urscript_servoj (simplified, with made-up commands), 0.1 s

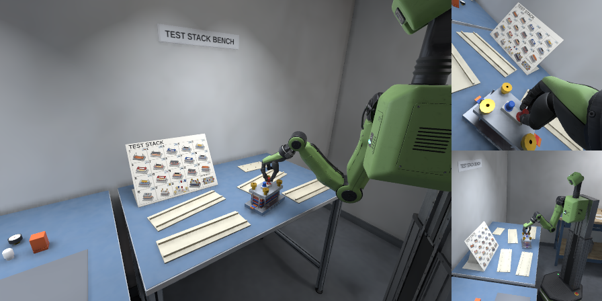R joints 4 9 133 -100 15, 445 -206 129, 0 0 -100, 97 -22 0, 6, tips 14 35 124, 24 55 125, 6 57 126, -10 43 56. Torso joints 750. Base. Camera 272 662 559, 39 -86 -32, -91 -42 1
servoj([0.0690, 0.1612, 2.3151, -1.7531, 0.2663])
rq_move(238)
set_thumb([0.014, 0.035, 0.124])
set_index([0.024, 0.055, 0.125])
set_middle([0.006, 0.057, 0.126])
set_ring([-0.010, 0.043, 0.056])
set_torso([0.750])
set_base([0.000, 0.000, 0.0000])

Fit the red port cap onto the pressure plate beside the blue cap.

servoj([0.0607, 0.1618, 2.3096, -1.7400, 0.2673])
rq_move(255)
set_thumb([0.016, 0.052, 0.118])
set_index([0.022, 0.046, 0.122])
set_middle([0.006, 0.048, 0.121])
set_base([0.000, 0.000, -0.0005])
